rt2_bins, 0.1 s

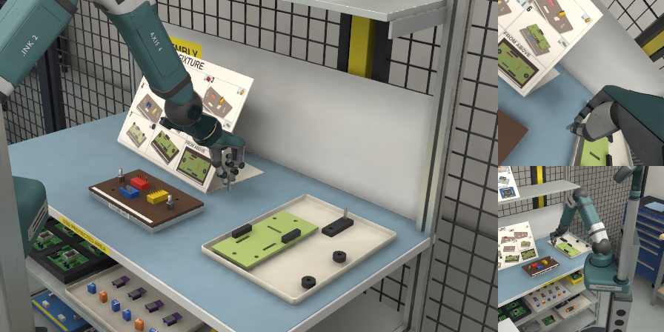R 429 -414 953, 4 -5 -100, 65 -76 7, 0, tips 15 38 124, 16 56 125, 6 45 62. Base. Camera -906 -447 1608, 91 -1 -42, 0 -100 1

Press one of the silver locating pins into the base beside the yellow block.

0 134 146 128 128 128 137 255 128 128 128 128 128 128 128 128 128 128 128 128
